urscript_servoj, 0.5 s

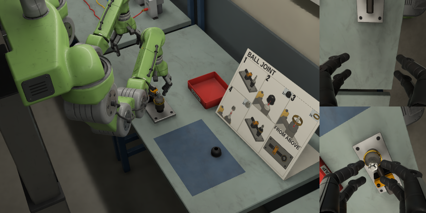R joints -50 31 21 54 129 136 23, 432 220 111, 0 0 -100, -91 41 0, 29, tips 19 -23 146, 18 23 146, -18 22 147, -18 -22 146. L joints 40 -10 76 51 69 -158 30, 413 471 180, 0 -1 -100, -100 0 0, 90, tips 18 53 146, 18 -53 146, -18 -53 146, -18 53 146. Torso joints 805. Base. Camera -70 -1061 1260, 27 69 -67, 90 -43 -8
servoj([-0.8689, 0.5377, 0.3726, 0.9490, 2.2581, 2.3661, 0.4084]) # right
rq_move(196) # right
set_thumb([0.019, -0.023, 0.146]) # right
set_index([0.018, 0.023, 0.146]) # right
set_middle([-0.018, 0.022, 0.147]) # right
set_ring([-0.018, -0.022, 0.146]) # right
servoj([0.6899, -0.1732, 1.3248, 0.8816, 1.2109, -2.7660, 0.5176]) # left
rq_move(74) # left
set_thumb([0.018, 0.053, 0.146]) # left
set_index([0.018, -0.053, 0.146]) # left
set_middle([-0.018, -0.053, 0.146]) # left
set_ring([-0.018, 0.053, 0.146]) # left
set_torso([0.805])
set_base([0.000, 0.000, 0.0000])

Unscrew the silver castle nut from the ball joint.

servoj([-0.8433, 0.5582, 0.2819, 1.0487, 2.2217, 2.4116, 1.2343]) # right
set_thumb([0.019, -0.023, 0.147]) # right
rq_move(73) # left
set_base([0.000, 0.000, 0.0002])
